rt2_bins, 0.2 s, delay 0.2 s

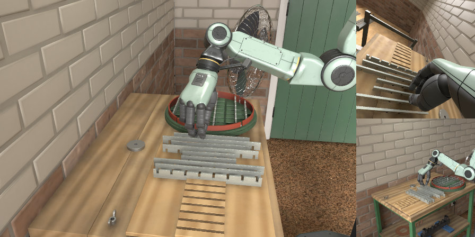R 585 -41 85, 0 0 -100, 64 77 0, 7, tips 19 43 148, 31 69 149, 8 69 149, -14 48 80. Base. Camera 776 733 514, -14 -88 -44, -99 16 -1

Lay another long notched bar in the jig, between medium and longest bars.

0 136 156 124 127 128 153 239 128 128 128 128 128 128 128 128 128 128 128 128 128 128 128
